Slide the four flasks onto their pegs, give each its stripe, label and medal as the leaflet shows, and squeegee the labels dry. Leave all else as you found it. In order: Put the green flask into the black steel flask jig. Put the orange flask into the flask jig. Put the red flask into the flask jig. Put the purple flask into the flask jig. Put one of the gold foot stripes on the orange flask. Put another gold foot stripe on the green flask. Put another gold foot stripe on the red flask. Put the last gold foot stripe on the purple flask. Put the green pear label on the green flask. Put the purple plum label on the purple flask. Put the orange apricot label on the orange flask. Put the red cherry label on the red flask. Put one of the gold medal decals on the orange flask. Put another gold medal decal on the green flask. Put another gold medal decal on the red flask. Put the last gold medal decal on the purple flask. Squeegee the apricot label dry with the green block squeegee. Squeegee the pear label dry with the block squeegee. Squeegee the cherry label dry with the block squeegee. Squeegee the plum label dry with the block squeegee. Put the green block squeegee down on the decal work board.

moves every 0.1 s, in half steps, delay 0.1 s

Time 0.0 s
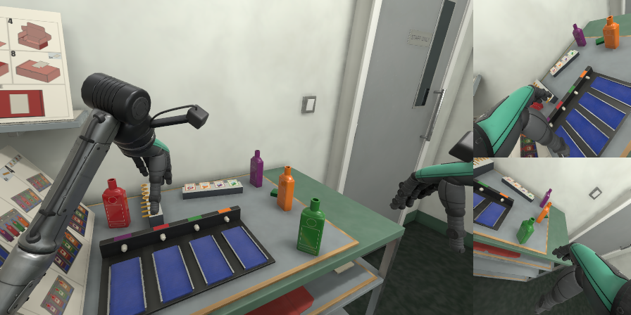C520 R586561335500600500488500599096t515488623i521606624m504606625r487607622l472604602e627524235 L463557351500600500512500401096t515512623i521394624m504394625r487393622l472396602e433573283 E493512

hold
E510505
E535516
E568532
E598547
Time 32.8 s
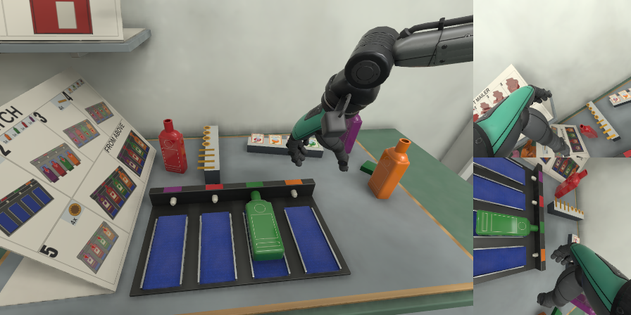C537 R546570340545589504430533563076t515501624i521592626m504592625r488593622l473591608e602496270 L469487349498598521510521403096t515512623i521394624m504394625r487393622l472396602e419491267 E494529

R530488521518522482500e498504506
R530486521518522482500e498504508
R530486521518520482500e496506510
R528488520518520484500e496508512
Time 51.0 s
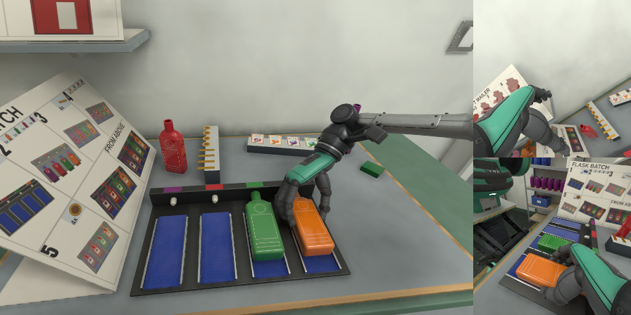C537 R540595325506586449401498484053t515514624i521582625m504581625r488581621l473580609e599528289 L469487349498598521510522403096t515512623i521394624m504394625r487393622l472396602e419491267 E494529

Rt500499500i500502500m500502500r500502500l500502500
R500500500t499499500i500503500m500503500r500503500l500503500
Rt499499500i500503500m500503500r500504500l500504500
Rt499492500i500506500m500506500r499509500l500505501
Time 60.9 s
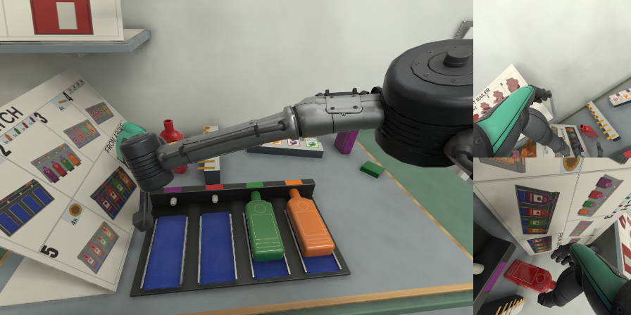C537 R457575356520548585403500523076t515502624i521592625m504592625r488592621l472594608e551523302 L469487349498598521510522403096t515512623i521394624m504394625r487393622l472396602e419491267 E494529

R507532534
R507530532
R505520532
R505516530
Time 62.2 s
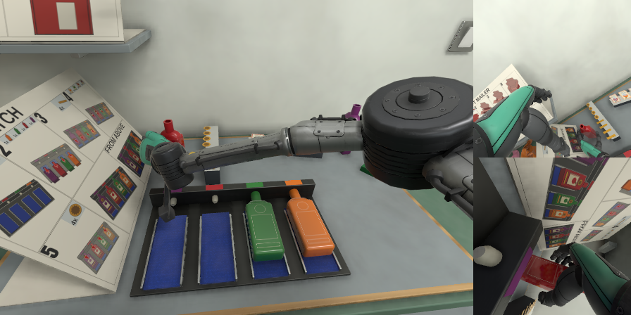C537 R460587369520547586403500523068t515505624i521588625m504589625r488588621l472590609e550532303 L469487349498598521510521403096t515512623i521394624m504394625r487393622l472396602e418492267 E494529

Rt500505500i500494500m500495500r500495500l500495500
Rt500505500i500494500m500495500r500495500l500495500
Rt500505500i500501500m500495500r500495500l500496500
Rt500504500i500502500m500495500r500495500l500495500
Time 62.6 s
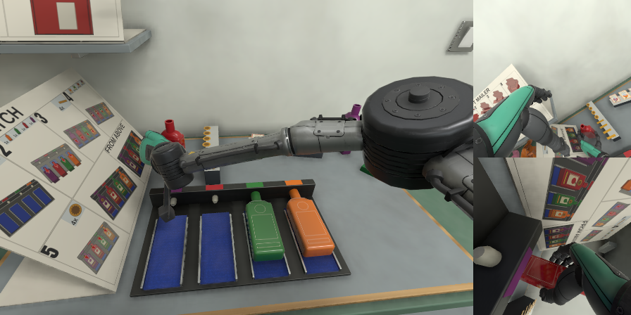C537 R460587369520547586403500523057t515511624i521582625m504583625r488583621l473584609e550532303 L469487349498598521510521403096t515512623i521394624m504394625r487393622l472396602e419492267 E494529

Rt500501500i500499500m500499500r500499500
Rt501512499i500492500m500498499r500499500
Rt502524497i500486499m500495499r500498500
Rt502531494i500484498m500492498r500496500l500499500
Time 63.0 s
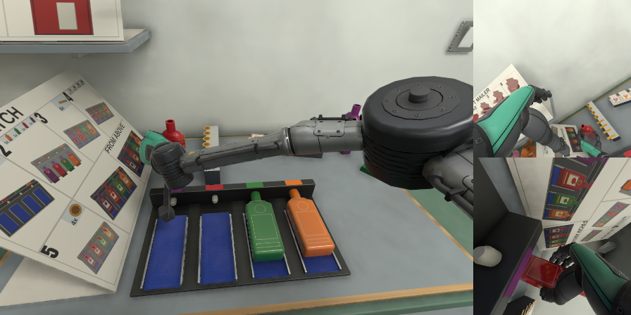C537 R460587369520547586403500523054t515512624i521582625m504582625r488581621l473580609e550532303 L469487349498598521510521403096t515512623i521394624m504394625r487393622l472396602e418492267 E494529

Rl500498500
R500498500t502531493i499482497m500490498
R500482500r500495500
R498464500l500497500
R500444500e506462496
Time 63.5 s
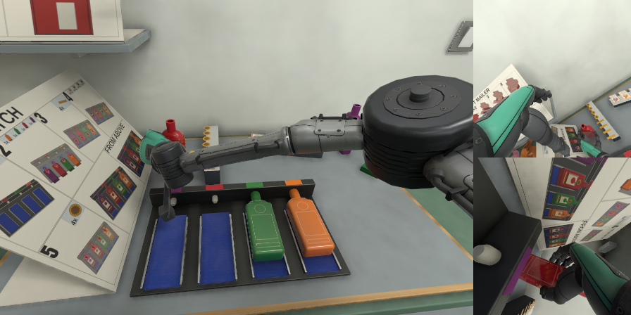C537 R460586369520547586403500523052t516514625i521581625m504581625r487580622l473579609e550531303 L469487349498598521510521403096t515512623i521394624m504394625r487393622l472396602e418492267 E494529

R504432500500500500500
R508424500
R510418496498500500500t499531493r501496499l500498500
R518430482488498500500e528450488
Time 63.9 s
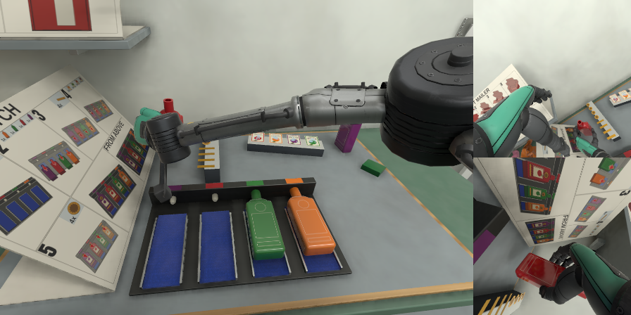C537 R461571369520547586403500523052t517514625i521581625m503581625r487580622l472578609e553522301 L469486348498598521510521403096t515512623i521394624m504394625r487393622l472396602e419491267 E494529

R529444470478496502500e538448485
R537464461474496502500t498531493m501491499l501498500e546460487
R539488455470494499500
R539488455468494501500
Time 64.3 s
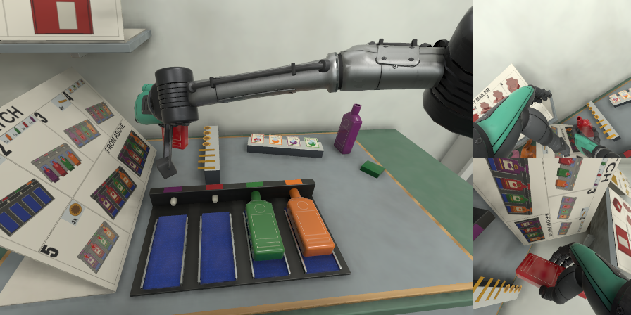C537 R466561363518559579402502520052t517513625i521581625m503580625r488579621l472578609e561513299 L469487349498598521510521403096t515512623i521394624m504394625r487393622l472396602e419492267 E494529

R539498453466496501500
R539496453466496501500t497531492
R539496453466494499500
R539496455468494499500
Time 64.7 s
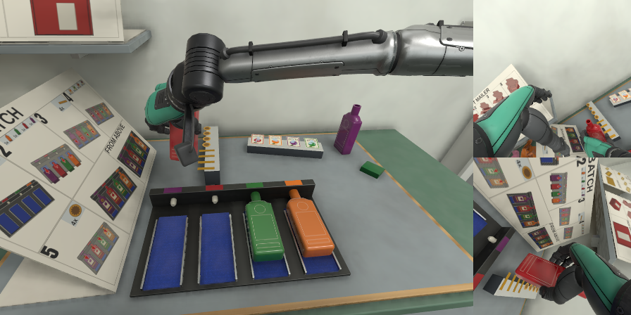C537 R474560353513576564401505515052t516513625i521581625m504580625r488580621l473578609e572511296 L469487349498598521510521403096t515512623i521394624m504394625r487393622l472396602e418492267 E494529

R539496457466494501500
R541498457466496501500
R539498457466496499500e534508491
R537502459466494499500e528510492
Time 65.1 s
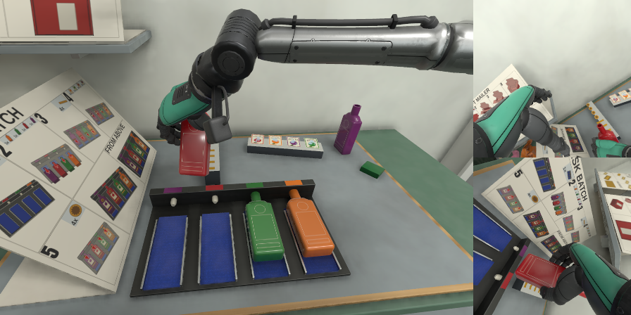C537 R482560342510589544401507509052t515513624i521580625m504580625r488580621l473578609e581513295 L469487349498598521510521403096t515512623i521394624m504394625r487393622l472396602e418492267 E494529

R531506461466494499500
R525508464466496499500
R521512466466496501500
R517520470466494501500
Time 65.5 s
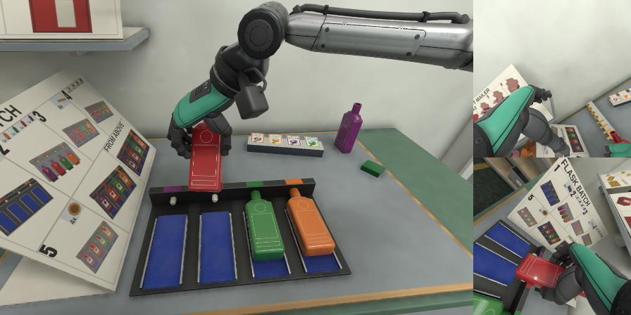C537 R489560332508597522400508503052t515513624i521580625m504580625r488580621l473578609e587515293 L469487349498598521510521403096t515512623i521394624m504394625r487393622l472396602e419491267 E494529

R512524474468494499500
R506528476468494499500
R504530476468496501500
R504532476468496501500e492526510
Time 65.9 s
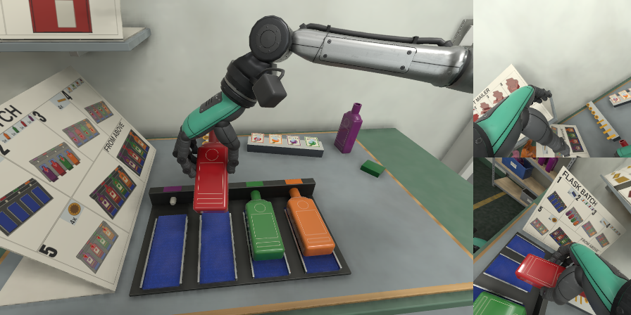C537 R491565325507600498400507496052t515513624i521580625m504580625r488580621l473578609e588521295 L469487349498598521510521403096t515512623i521394624m504394625r487393622l472396602e419491267 E494529

R504530478468494499500e488524510
R504530478468494499500e488528510
R504532476468494501500e492532508
R502536478468494501500
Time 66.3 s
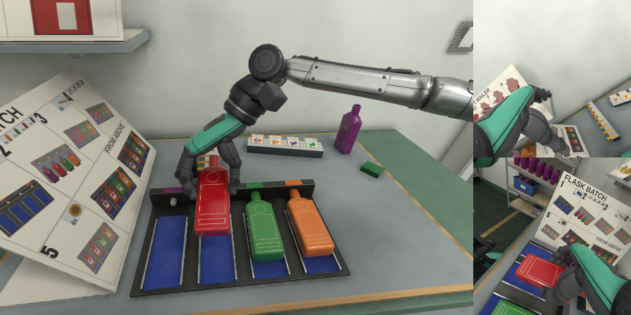C537 R492573320506596475400504491052t515513624i521580625m504580625r488580621l473578609e586528297 L469487349498598521510522403096t515512623i521394624m504394625r487393622l472396602e418492267 E494529

R502536480472496500500
R502544484480498500500
R502548488486498500500
R502546494i500484498l500497500
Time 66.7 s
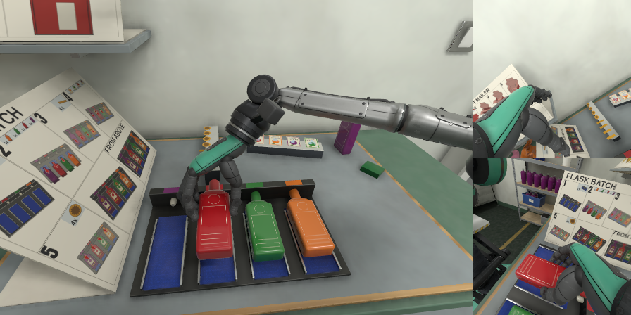C537 R493581315507589456401501487052t514513624i520580625m504580625r488580621l473579609e584536298 L469487349498598521510521403096t515512623i521394624m504394625r487393622l472396602e418492267 E494529

R502540500
R500530500e498508500
R498520500e498502502
R498508500
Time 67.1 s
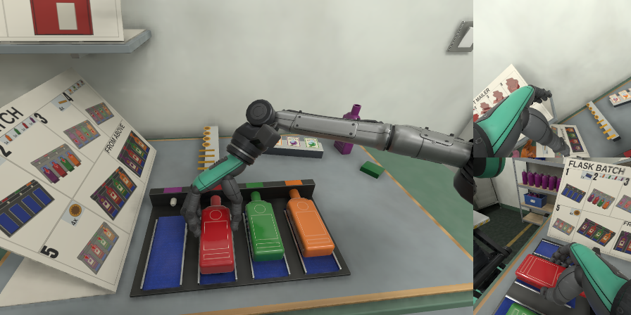C537 R493591314507588453401501487052t514513624i521580625m504580625r488580621l473578609e583541299 L469487349498598521510521403096t515512623i521394624m504394625r487393622l472396602e418492267 E494529

hold
hold
hold
hold
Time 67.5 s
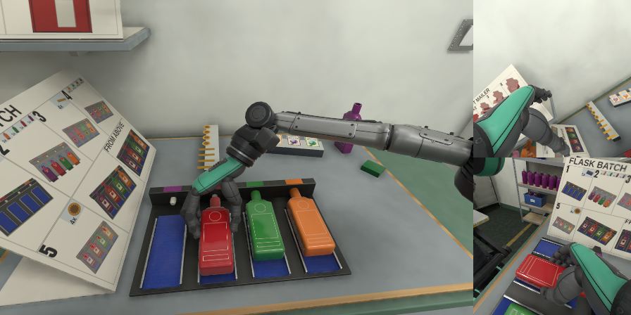C537 R493591314507588453401501487052t514513624i521580625m504580625r488580621l473578609e583540299 L469487349498598521510521403096t515512623i521394624m504394625r487393622l472396602e419491267 E494529

R500502500
R502506500
R502508500500498502500
R500506500
